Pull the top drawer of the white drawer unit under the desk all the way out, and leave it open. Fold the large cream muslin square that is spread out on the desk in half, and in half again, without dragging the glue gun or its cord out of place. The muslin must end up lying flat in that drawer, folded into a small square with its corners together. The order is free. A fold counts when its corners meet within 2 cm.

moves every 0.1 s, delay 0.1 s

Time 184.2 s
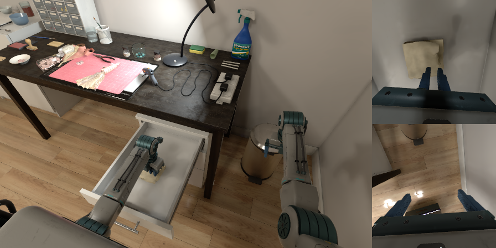C546 R602679370514599493586484452110e571625286 L464712375500600500586500450015e437650289 E521546

hold
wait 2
L506499505500500500495
L511499510500500500491
L517498516
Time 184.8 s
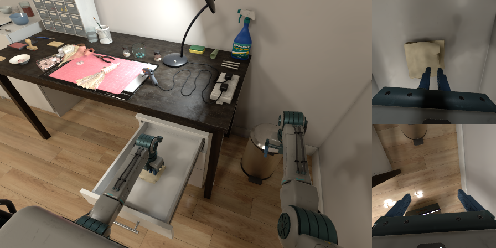C546 R602679370514599493586484452110e571625286 L465712376500600500587500450015e437650289 E521546

L520499519501500500493
L521500521
L519503519
L514505516
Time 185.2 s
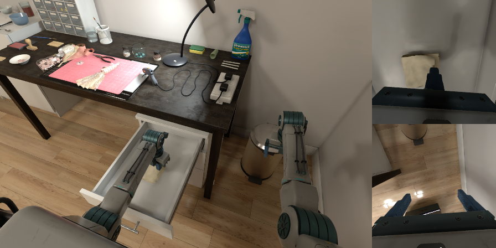C546 R602679370514599493586484452110e570625286 L470712381500600500587500450000e444648296 E521546

L511507511500500500500
L506508507
L502509502
L500507500
